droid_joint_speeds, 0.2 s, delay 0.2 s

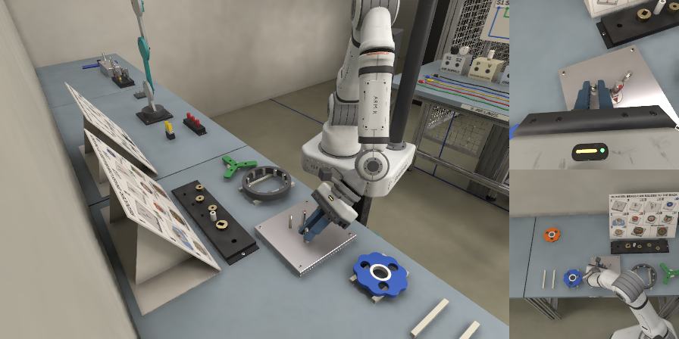R joints -34 26 124 -82 40 -45, 550 162 50, 61 -35 -71, -50 -87 0, 13. Torso joints 455. Camera 1033 436 619, -61 -55 -56, -65 76 -4

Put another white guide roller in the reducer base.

[0.00, 0.00, 0.00, 0.00, 0.00, 0.00, 0.74, 0.000]
